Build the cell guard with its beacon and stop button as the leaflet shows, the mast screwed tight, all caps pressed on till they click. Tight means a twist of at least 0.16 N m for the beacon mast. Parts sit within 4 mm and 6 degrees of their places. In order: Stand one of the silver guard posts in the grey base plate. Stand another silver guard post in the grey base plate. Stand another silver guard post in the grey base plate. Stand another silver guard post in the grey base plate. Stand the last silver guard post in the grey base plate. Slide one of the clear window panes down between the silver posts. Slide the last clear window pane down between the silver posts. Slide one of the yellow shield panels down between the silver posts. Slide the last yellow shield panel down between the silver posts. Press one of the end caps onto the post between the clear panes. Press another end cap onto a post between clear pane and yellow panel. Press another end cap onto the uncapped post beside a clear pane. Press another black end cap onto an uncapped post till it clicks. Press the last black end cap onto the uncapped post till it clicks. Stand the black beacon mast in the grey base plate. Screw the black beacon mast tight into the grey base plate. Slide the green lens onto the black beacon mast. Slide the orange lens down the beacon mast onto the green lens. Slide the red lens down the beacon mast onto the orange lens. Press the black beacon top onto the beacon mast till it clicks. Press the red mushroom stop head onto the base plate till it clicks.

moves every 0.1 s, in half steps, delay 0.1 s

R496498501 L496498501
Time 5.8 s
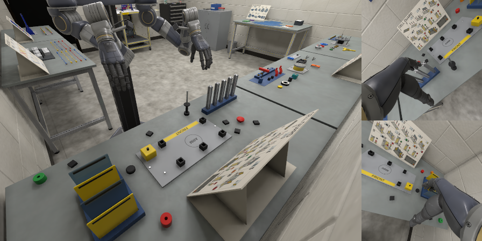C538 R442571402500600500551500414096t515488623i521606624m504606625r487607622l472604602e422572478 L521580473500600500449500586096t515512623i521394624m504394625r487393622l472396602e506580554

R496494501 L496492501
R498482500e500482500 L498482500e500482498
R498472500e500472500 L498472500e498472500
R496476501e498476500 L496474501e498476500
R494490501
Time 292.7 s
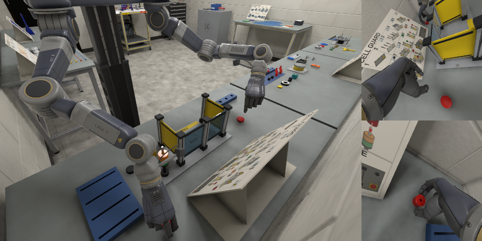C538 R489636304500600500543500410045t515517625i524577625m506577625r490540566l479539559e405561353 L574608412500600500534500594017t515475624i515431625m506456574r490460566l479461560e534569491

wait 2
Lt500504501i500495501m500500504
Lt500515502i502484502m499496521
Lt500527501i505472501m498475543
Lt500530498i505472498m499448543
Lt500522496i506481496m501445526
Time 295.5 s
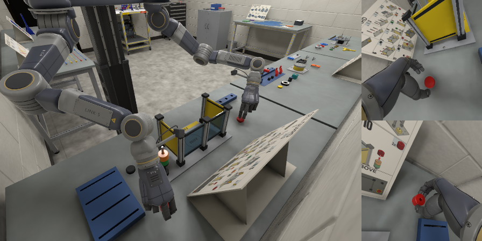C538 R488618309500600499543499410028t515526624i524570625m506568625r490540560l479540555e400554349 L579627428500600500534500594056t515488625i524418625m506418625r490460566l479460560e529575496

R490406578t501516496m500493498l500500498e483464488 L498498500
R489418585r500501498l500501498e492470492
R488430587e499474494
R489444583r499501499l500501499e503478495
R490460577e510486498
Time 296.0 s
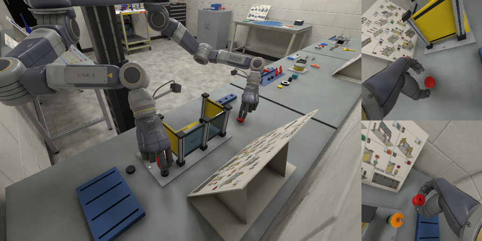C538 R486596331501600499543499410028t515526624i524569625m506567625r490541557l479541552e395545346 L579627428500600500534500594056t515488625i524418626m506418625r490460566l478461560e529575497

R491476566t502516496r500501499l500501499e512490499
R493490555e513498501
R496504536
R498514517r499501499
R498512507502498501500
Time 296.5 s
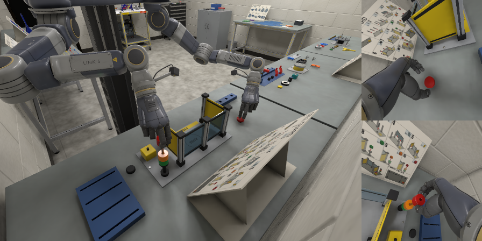C538 R484592345500600500543499410028t515526624i524569625m506567625r490542556l478542551e396544346 L579627428500600500534500594056t515488625i524418626m506418625r490460566l478461560e529575497

hold
R498500500
hold
hold
R496504499500502498500
R494510499
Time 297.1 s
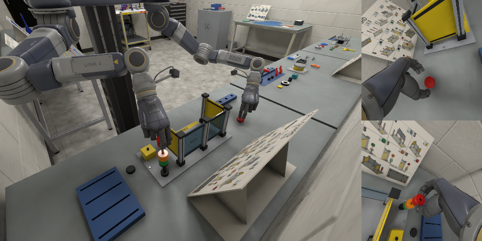C538 R484594345500600501543501410028t515526624i524569625m506567625r490543556l478542551e397545346 L579627428500600500534500594056t515488625i524418626m506418625r490460566l478461560e529575497

R494512499
R496510501
R496510501
R498510500
R498510500
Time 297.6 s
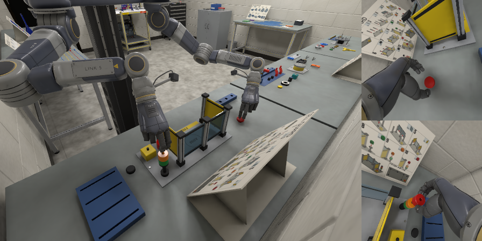C538 R484597345500600500543500409028t515526624i524569625m506567625r490543556l478542551e396547346 L579627428500600500534500594056t515488625i524418626m506418625r490460566l478461560e529575497

R498510500
hold
hold
hold
R498512500
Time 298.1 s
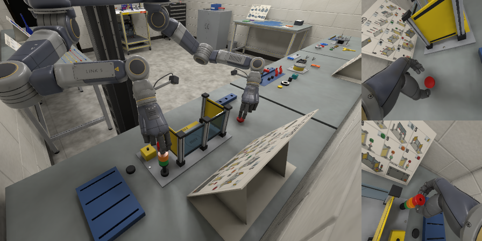C538 R484599345500600500543500409028t515526624i524569625m506567625r490543556l478542551e396548347 L579627428500600500534500594056t515488625i524418626m506418625r490460566l478461560e529575497

R498526500
R496526501
R498520500e502504501
R498510500
hold
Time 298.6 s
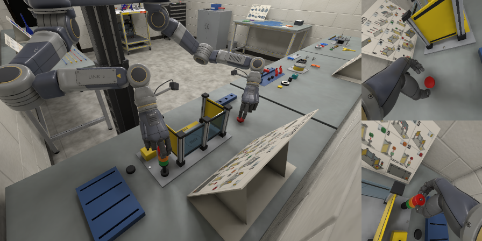C538 R484605345500600501543500410028t515526624i524569625m506567625r490543556l478542551e396550347 L579627428500600500534500594056t515488625i524418626m506418625r490460566l478461560e529575497

hold
R498500500t501508498i499496499m500497499
R498502500t500499500i500499500m500499500
Rt500499500i500501500m500502500
R498496500t500498500i500503500m500503500
R496478501t500497500i500504500m500504500
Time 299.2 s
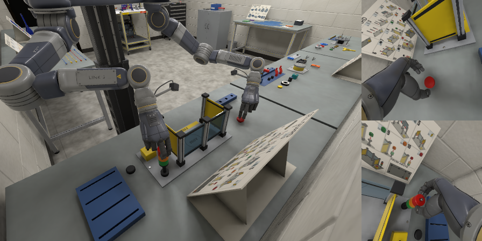C538 R484605345500600500543500409031t515523624i524570625m506568625r490543556l478542551e396550347 L579627428500600500534500594056t515488625i524418626m506418625r490460566l478461560e529575497

R494456501t500493500i500507500m500508500r500499502l500499501
R484440504498496500500i500505500r501497503l501498505
R466436506498494500500r500498506l500499503e471468490
R432468510500490500500r500499504l501499505e433482495
R404510513500486500500l500499504e397506506
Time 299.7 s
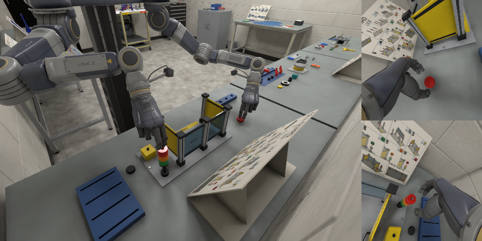C538 R479592346501600499545499411046t514517624i524577625m506577625r490540560l478541555e392545346 L579627428500600500534500594056t515488625i524418626m506418625r490460566l478461560e529575497

R400548514502484500500r500500502e383524520
R410572511502482500500r500500502l500499502e392530532
R427584511500484502500r500500502l501500501e412532536
R445586509500486502500r500500502l501500501e432530535
R463580507500488500500r500500502e452528530
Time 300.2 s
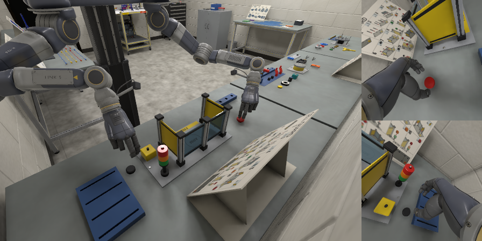C538 R455609349500600500559500419046t515516624i524577625m506577625r490540564l479539559e364550352 L578627428500600500534500594056t515488625i524418626m506418625r490460566l478461560e529575497

R472574505500490500500e469526524
R482562502500492500500e484522518
R490550502e493520512
R494538501500498500500
R496526501
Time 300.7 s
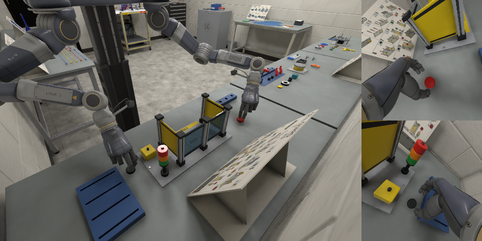C538 R450627350500600500564500423046t515516624i524577625m506577625r490540565l479539559e356557358 L579627428500600500534500594056t515488625i524418626m506418625r490460566l478461560e529574497

R498512500
hold
hold
hold
R498500500
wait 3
R499518502t500501500
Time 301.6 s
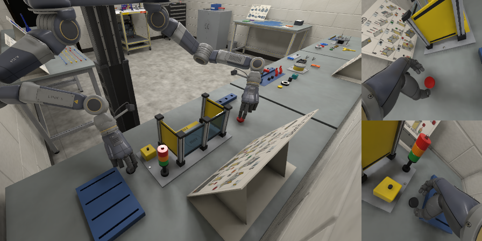C538 R450629350500600500565500424046t515516624i524577625m506577625r490540565l479539559e356559359 L579627428500600500534500594056t515488625i524418626m506418625r490460566l478461560e529575497

R499536502
R499538502
R499532502500500498500
R498518500
hold
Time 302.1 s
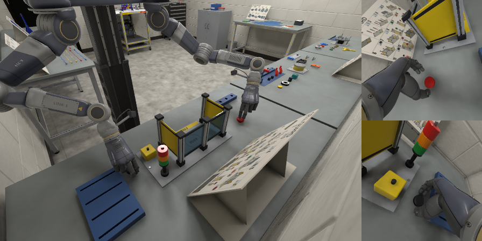C538 R450638350500600500565500424045t515517624i524577625m506577625r490540565l479539559e357564362 L579627428500600500534500594056t515488625i524418626m506418625r490460566l478461560e529575497

R500500500
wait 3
Rt500505500i500495500m500495500
R498500500
R498502500t500505500i500495500m500495500
Rt500504500i500495500m500495500
